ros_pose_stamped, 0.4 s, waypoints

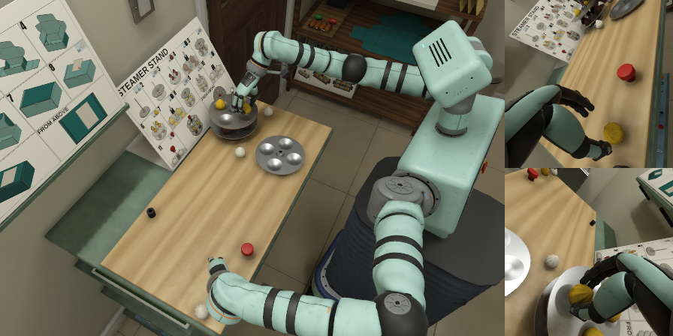R 617 95 978, 0 0 -100, 26 97 0, 27, tips 13 18 104, 20 57 105, 6 58 106. L 349 560 927, 0 0 -100, -87 50 0, 50, tips 13 -8 104, 20 -71 105, 5 -70 105. Base. Camera 126 767 1795, 33 -49 -81, -81 -58 1
right_pose: {position: {x: 0.6170, y: 0.0953, z: 0.9783}, orientation: {x: 0.129, y: 0.992, z: -0.002, w: 0.001}}
right_gripper: {position: 0.0270}
right_thumb: {thumb_x: 0.0126, thumb_y: 0.0178, thumb_z: 0.1042}
right_index: {index_x: 0.0202, index_y: 0.0567, index_z: 0.1051}
right_middle: {middle_x: 0.0059, middle_y: 0.0581, middle_z: 0.1058}
left_pose: {position: {x: 0.3493, y: 0.5598, z: 0.9273}, orientation: {x: 0.500, y: -0.866, z: -0.002, w: 0.001}}
left_gripper: {position: 0.0495}
left_thumb: {thumb_x: 0.0125, thumb_y: -0.0084, thumb_z: 0.1044}
left_index: {index_x: 0.0201, index_y: -0.0706, index_z: 0.1054}
left_middle: {middle_x: 0.0054, middle_y: -0.0703, middle_z: 0.1053}
base: {forward: 0.0000, left: 0.0000, turn_left: 0.000}

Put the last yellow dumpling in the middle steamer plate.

right_pose: {position: {x: 0.6167, y: 0.0955, z: 0.9574}, orientation: {x: 0.128, y: 0.992, z: -0.002, w: 0.001}}
right_gripper: {position: 0.0123}
right_thumb: {thumb_x: 0.0126, thumb_y: 0.0223, thumb_z: 0.1037}
right_index: {index_x: 0.0202, index_y: 0.0552, index_z: 0.1051}
right_middle: {middle_x: 0.0054, middle_y: 0.0556, middle_z: 0.1053}
left_pose: {position: {x: 0.3484, y: 0.5591, z: 0.8926}, orientation: {x: 0.500, y: -0.866, z: -0.002, w: 0.000}}
left_gripper: {position: 0.0415}
left_thumb: {thumb_x: 0.0125, thumb_y: -0.0154, thumb_z: 0.1044}
left_index: {index_x: 0.0201, index_y: -0.0651, index_z: 0.1054}
left_middle: {middle_x: 0.0054, middle_y: -0.0648, middle_z: 0.1053}
base: {forward: 0.0002, left: 0.0000, turn_left: 0.000}
